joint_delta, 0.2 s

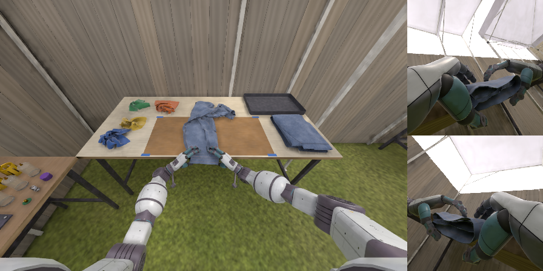R joints 42 34 -75 63 31 56 19, 670 -58 790, 54 77 -34, 19 28 94, 89, tips 21 3 153, 30 113 154, 6 113 154. L joints 19 7 -4 64 127 -63 -119, 670 54 791, 54 -77 -34, -20 28 -94, 90, tips 21 -2 153, 30 -113 155, 6 -113 154. Torso joints 563. Base. Head 0 45. Camera 117 0 1546, 71 0 -71, 0 -100 0

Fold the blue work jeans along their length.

R500512505525502485498500t500500500i500500500m500500500 L494503499524495511516499i500500500m500500500 E500500
